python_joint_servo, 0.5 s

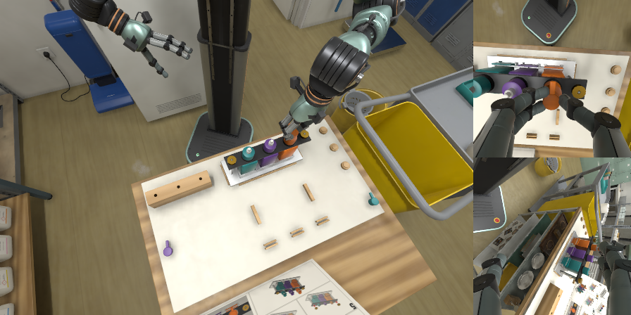R joints -42 8 136 55 -90 -83, 186 -77 196, -3 76 -65, 1 65 76, 126, tips 0 -75 146, 12 74 147, -12 74 147. L joints -18 37 130 38 -105 -29, 311 317 186, 0 -2 -100, -60 80 -2, 13, tips 0 17 145, 12 -12 146, -12 -15 146. Torso joints 945. Base. Camera 641 208 692, -38 -5 -92, -24 97 5
right.servo_j([-0.735, 0.142, 2.372, 0.964, -1.566, -1.449])
right.gripper.move(0.126)
right.move_thumb(0.000, -0.075, 0.146)
right.move_index(0.012, 0.074, 0.147)
right.move_middle(-0.012, 0.074, 0.147)
left.servo_j([-0.307, 0.646, 2.269, 0.661, -1.827, -0.508])
left.gripper.move(0.013)
left.move_thumb(0.000, 0.017, 0.145)
left.move_index(0.012, -0.012, 0.146)
left.move_middle(-0.012, -0.015, 0.146)
torso.move(0.945)
base.move(0.000, 0.000, 0.000)

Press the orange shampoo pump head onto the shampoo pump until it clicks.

right.servo_j([-0.735, 0.143, 2.374, 0.963, -1.567, -1.447])
left.servo_j([-0.306, 0.664, 2.275, 0.684, -1.828, -0.491])
left.gripper.move(0.000)
left.move_thumb(0.000, -0.003, 0.135)
left.move_index(0.012, 0.003, 0.139)
left.move_middle(-0.012, 0.001, 0.139)
